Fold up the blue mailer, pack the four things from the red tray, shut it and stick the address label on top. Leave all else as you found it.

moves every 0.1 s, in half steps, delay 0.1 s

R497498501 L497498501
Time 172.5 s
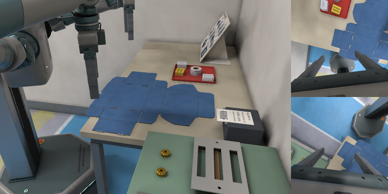C530 R459583412500600500482500598128e393534361 L478578536500600500518500402128e454545609

B500500495
B500500483
B500500467
B500500452
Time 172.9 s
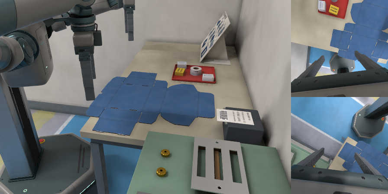C530 R453583407500600500487500599128e385534359 L479578529500600500513500401128e459545604

B500500441
B500500434
B500500432
B500500434
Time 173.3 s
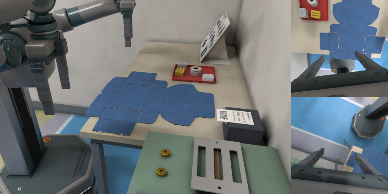C530 R430583389500600500506500600128e354534355 L479578504500600500494500400128e473545581

B500500441
B500500452
B500500467
B500500483
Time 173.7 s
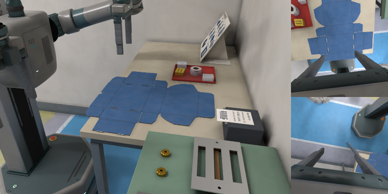C530 R411583378500600500521500598128e331534356 L476578485500600500479500402128e482545562

hold
hold
hold
hold
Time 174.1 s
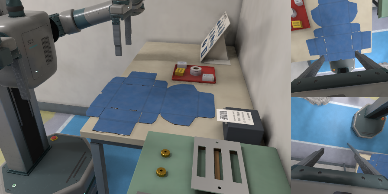C530 R410583378500600500521500598128e330534356 L476578484500600500479500402128e482545561

hold
hold
L499500504
Re504498495 Le503498499
Re503496493 Le504496501
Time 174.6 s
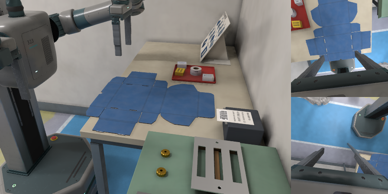C530 R410583378500600500521500598128e330534356 L476578484500600500479500402128e482545561

R499500502e504494491 Le506492502
Re504494491 Le506492502
Re504494489 L499500502e506490502
Re503492486 Le507488503
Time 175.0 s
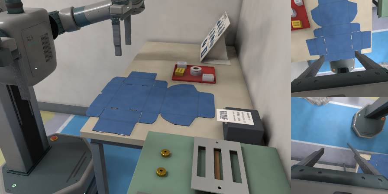C530 R410583378500600500521500598128e330533355 L476578484500600500479500402128e483543562

R497498503e503494486 Le507486503
Re505494487 Le507486505
Re505496487 Le507486505
Re505494487 Le507484505
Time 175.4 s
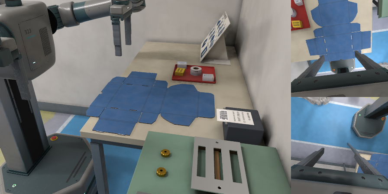C530 R410584378500600500521500598128e330532352 L476578484500600500479500402128e484540563

Re505494487 Le507484505
Re504492489 Le505482504
Re504490491 Le506484502
Re500478494 Le505484504
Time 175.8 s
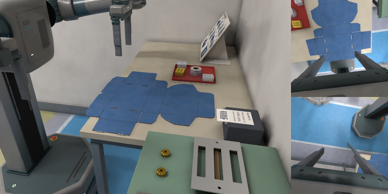C530 R410583378500600500521500598128e331530350 L476578484500600500479500402128e485537564

Re499464497 Le505482504
Re496454499 Le503482503
Re497450501 Le503482503
Re498456499 L499498504e501484503
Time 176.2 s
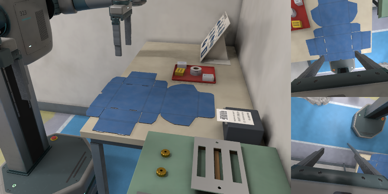C530 R410584378500600500521500598128e330522350 L476578484500600500479500402128e486534565

Re500464500 Le501486503
R499496502e501472498 Le502490501
hold
Re503484499 L499496502e501492498
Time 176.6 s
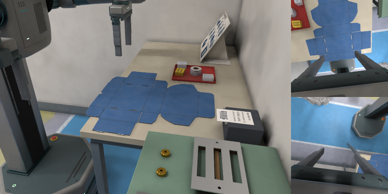C530 R410584378500600500521500598128e330516350 L476578484500600500479500402128e486531566

R497496503
hold
hold
hold
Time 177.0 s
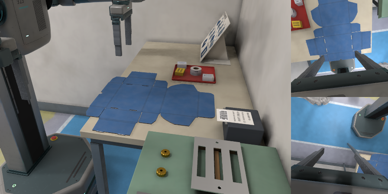C530 R410583378500600500521500598128e329514350 L476578484500600500479500402128e486531566

R499498502
Re503502497 Le501498498
Re505494498 Le501496498
Re503484497 L497500503e500494500
Re505476498 Le500492500
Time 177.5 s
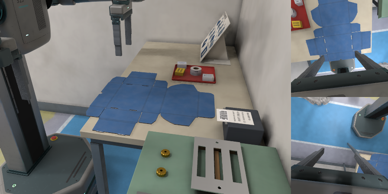C530 R410583378500600500521500598128e330513350 L476578484500600500479500402128e486530566

Re506472496 Le500488500
Re506468496 L499498502e499484502
Re506468496 Le499484502
Re508470497 Le499484502
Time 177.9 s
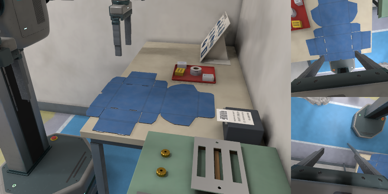C530 R410583378500600500521500598128e330506350 L476578484500600500479500402128e486527567

Re508476497 Le500486500
Re506482496 L499496504e498488499
R497496503 L499496504
hold
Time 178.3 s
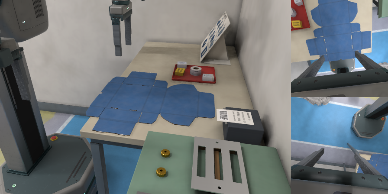C530 R410583378500600500521500598128e331502350 L476578484500600500479500402128e486525567

hold
R499496502
hold
hold
hold
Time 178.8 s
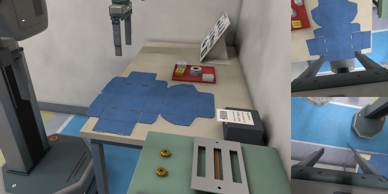C530 R410583378500600500521500598128e331502350 L476578484500600500479500402128e486525567

R518512525500500500491 L501526507e501492509
R538526545500498500482 L506554513500500500495e500500515
R554540565 L510578519
R554544569500496500491 L513584520500500500494
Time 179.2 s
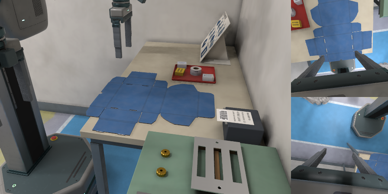C530 R414586383500600501521500598110e339519347 L476584485500600500479500402123e486526570

R554544574 L511584520
R551542577498496499491e602634520 L511582520
R548540578e599592521 L510580519498500499500
R545538576498496499491e594558519 L512580518498500499496
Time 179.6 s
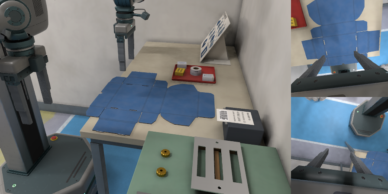C530 R424594395500600500519500598092e356545350 L479599488500600501479501402121e485534573

R540538577e588540518 L512582518
R536536577500496500491e582538520 L514582519
R531532579e581532524 L511582522
R527532582501498498490e581526524 L510582523498502499495
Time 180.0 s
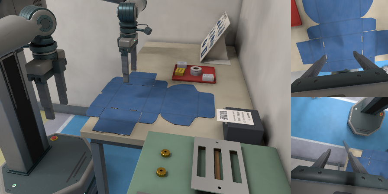C530 R431602408500600500517500599074e372552353 L481614491500600500479500402117e483543576

R522530584501498498500e578524527 L510582523
R518530585501496498490e577522529 L509576521
R516528588501496498500e577522533 L505552515
R513528591500496496489e580520537
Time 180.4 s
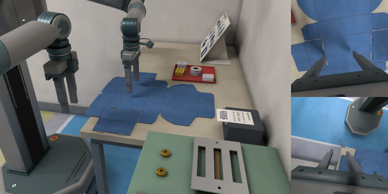C530 R435607423500600500515500599054e385556358 L483628495500600500478500403112e481550579

R511528595500496496500e582520542
R509528596500496496489e585516545
R509524596501496498500
R506522597501496498490e585520556
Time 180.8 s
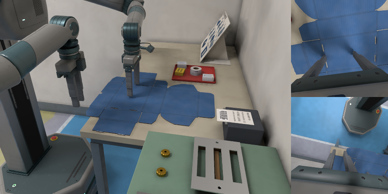C530 R437613439502600499513501599032e400560366 L483630495500600500478500403112e481550580

R505524595501496498500e586510559
R504526592500496496489e582508559
R503530590500496496500
R500532586500494496496e562526566
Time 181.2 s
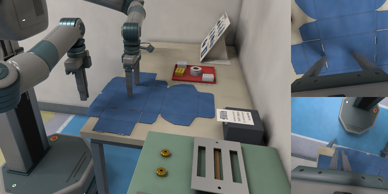C530 R438618455504600499511501599011e415563377 L483630495500600500478500403112e481550580

R495538582499494493500
R491544576497494486495e540538566
R482552572497494481500e537534564
R478554565497494481500e530530560
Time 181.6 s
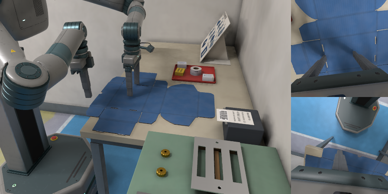C530 R438625469509600497507502600000e423569390 L483630495500600499478499403112e481550580

R482538545497496486500
R489518522
hold
hold
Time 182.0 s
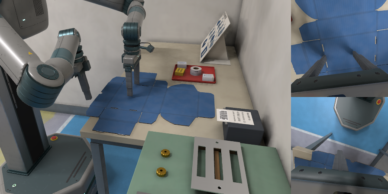C530 R435631476517598496505503600000e425572395 L483630495500600499478499403112e481550580

hold
hold
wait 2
L497496501
hold
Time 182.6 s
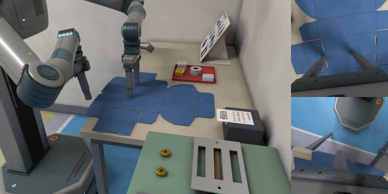C530 R435631476517598496505503600000e425572395 L483630495500600499478499403112e481550580

hold
hold
R503512499500500496500 L498506499
R509526499497500490500 L497514497502500501500
R512536498496500488500 L497518497
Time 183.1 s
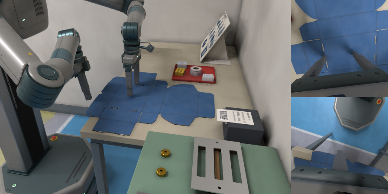C530 R435632476518598496505503600000e424573395 L483630495500600499478499403112e481551579

R513538501497500486500 L499514497
R512538498497500486500 L500510500501500498500
R512536498497500486500 L499510502
R514536497497500486500
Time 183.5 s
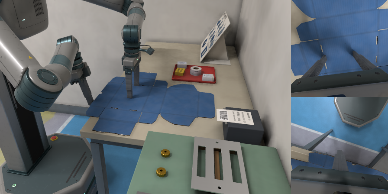C530 R438639476526596494506505600000e422577396 L483632495500600500478500403111e481551578

R512536498497500486500 L499512502
R509526499
hold
hold
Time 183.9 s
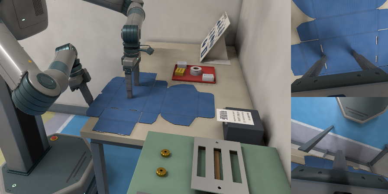C530 R440645476533594492506506600000e420579396 L483632495500600500478500403111e481551578

hold
R503490499
R508480497 L500510500
R509470499 L499508502
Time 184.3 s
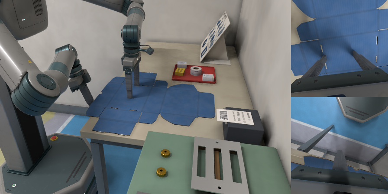C530 R440644475533594492506506600000e421579396 L483632495500600500478500403111e481551578

R506466500
R501460503e525472502
R501458503e536458502 L499508502
R500456500
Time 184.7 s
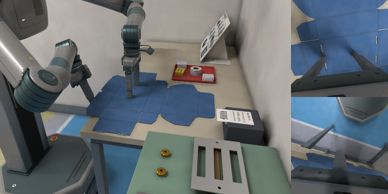C530 R441638475533594493506506600000e425574396 L483632495500600500478500403111e481551578

R500454500e540450503
R503454499e542444504
R506456500
R512458498
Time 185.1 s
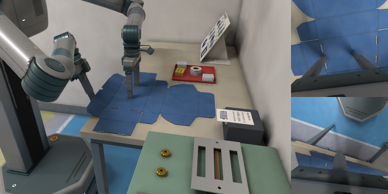C530 R441631475533594492506506600000e431566397 L483632495500600500478500402112e481552578

R516460498
R521462496
R526464495
R530468495
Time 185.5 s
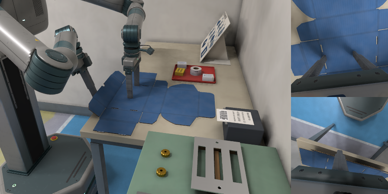C530 R444625474533594493506506600000e433561396 L483632495500600500478500402112e481552578

R533472494
R537478493
R540482492
R540488492
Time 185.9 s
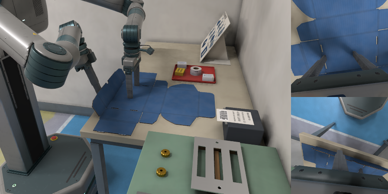C530 R450621473533594492506506600000e434556394 L483632495500600500478500402112e481552578

R540492492
R538498492
R538500492
R533504492
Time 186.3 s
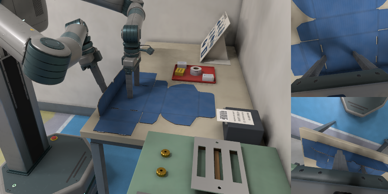C530 R456620472533594493506506600000e435553393 L483632495500600500478500402112e481552578

R528506494
R517506496
R510504497
hold
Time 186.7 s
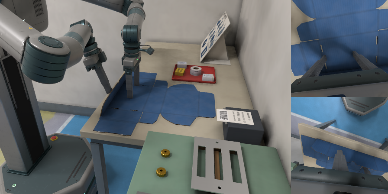C530 R460620471533594493506506600000e434553392 L483632495500600500478500402112e481552578

hold
hold
R486500503
R469498507
